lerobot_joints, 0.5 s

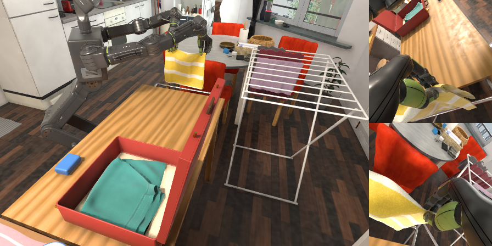R joints 101 14 -76 31 98 -75 -29, 686 -134 261, 0 0 -100, 70 72 0, 2, tips 14 39 124, 21 55 126, 3 57 125, -12 56 120, -28 52 109. L joints 96 8 -67 51 115 -99 -65, 513 -8 256, 0 0 -100, 45 89 0, 2, tips 15 -36 124, 23 -53 126, 4 -54 125, -12 -52 120, -27 -49 109. Torso joints 328. Base. Camera 141 -1422 724, 26 76 -59, 95 -31 3
{"right_j1.pos": 101.1, "right_j2.pos": 14.3, "right_j3.pos": -75.6, "right_j4.pos": 30.8, "right_j5.pos": 98.4, "right_j6.pos": -75.2, "right_j7.pos": -29.1, "right_grip.pos": 2, "right_thumb_x.pos": 13.8, "right_thumb_y.pos": 38.5, "right_thumb_z.pos": 123.7, "right_index_x.pos": 20.9, "right_index_y.pos": 54.9, "right_index_z.pos": 125.8, "right_middle_x.pos": 3.4, "right_middle_y.pos": 56.7, "right_middle_z.pos": 125.0, "right_ring_x.pos": -12.0, "right_ring_y.pos": 56.4, "right_ring_z.pos": 120.3, "right_little_x.pos": -27.9, "right_little_y.pos": 51.8, "right_little_z.pos": 109.3, "left_j1.pos": 95.8, "left_j2.pos": 8.3, "left_j3.pos": -67.0, "left_j4.pos": 51.3, "left_j5.pos": 115.3, "left_j6.pos": -99.0, "left_j7.pos": -65.0, "left_grip.pos": 2, "left_thumb_x.pos": 15.2, "left_thumb_y.pos": -36.5, "left_thumb_z.pos": 124.4, "left_index_x.pos": 22.8, "left_index_y.pos": -53.0, "left_index_z.pos": 126.3, "left_middle_x.pos": 4.5, "left_middle_y.pos": -54.4, "left_middle_z.pos": 125.4, "left_ring_x.pos": -12.0, "left_ring_y.pos": -51.6, "left_ring_z.pos": 120.2, "left_little_x.pos": -27.4, "left_little_y.pos": -49.5, "left_little_z.pos": 109.1, "t1.pos": 328.1, "forward.pos": 0.0, "left.pos": 0.0, "turn_left.pos": 0.0}

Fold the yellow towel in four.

{"right_j1.pos": 101.1, "right_j2.pos": 15.2, "right_j3.pos": -75.6, "right_j4.pos": 32.2, "right_j5.pos": 98.4, "right_j6.pos": -75.1, "right_j7.pos": -28.5, "right_grip.pos": 0, "right_thumb_x.pos": 17.1, "right_thumb_y.pos": 58.9, "right_thumb_z.pos": 115.5, "right_index_x.pos": 19.9, "right_index_y.pos": 40.8, "right_index_z.pos": 119.9, "right_middle_x.pos": 4.2, "right_middle_y.pos": 51.6, "right_middle_z.pos": 122.9, "right_ring_x.pos": -12.0, "right_ring_y.pos": 56.2, "right_ring_z.pos": 120.2, "right_little_x.pos": -27.4, "right_little_y.pos": 52.3, "right_little_z.pos": 109.3, "left_j1.pos": 95.9, "left_j2.pos": 8.4, "left_j3.pos": -66.9, "left_j4.pos": 52.1, "left_j5.pos": 115.3, "left_j6.pos": -98.8, "left_j7.pos": -64.3, "left_grip.pos": 0, "left_thumb_x.pos": 17.0, "left_thumb_y.pos": -59.9, "left_thumb_z.pos": 115.0, "left_index_x.pos": 19.9, "left_index_y.pos": -38.0, "left_index_z.pos": 120.1, "left_middle_x.pos": 4.2, "left_middle_y.pos": -48.0, "left_middle_z.pos": 122.3, "left_ring_x.pos": -12.0, "left_ring_y.pos": -51.3, "left_ring_z.pos": 120.0, "left_little_x.pos": -27.4, "left_little_y.pos": -50.1, "left_little_z.pos": 109.1, "t1.pos": 328.0, "forward.pos": -42.6, "left.pos": -58.6, "turn_left.pos": 0.0}
